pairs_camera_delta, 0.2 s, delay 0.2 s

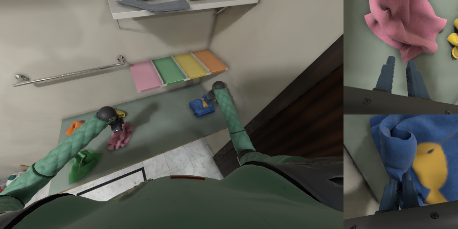R 333 -116 1022, -3 40 92, -93 32 -17, 7. L -347 91 781, -7 43 90, -36 -85 38, 20. Base. Head -9 54. Camera 1602, 0 -58 -82

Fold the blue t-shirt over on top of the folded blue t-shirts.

R: position x=+1 y=+2 z=+3 rotation rx=-0.4 ry=+0.3 rz=-0.3 grip=-3 | L: position x=+0 y=+0 z=+0 rotation rx=+0.0 ry=+0.0 rz=+0.0 | base forward=+0 left=+0 turn_left=+0.0 | head pan=-0.1 tilt=-0.1
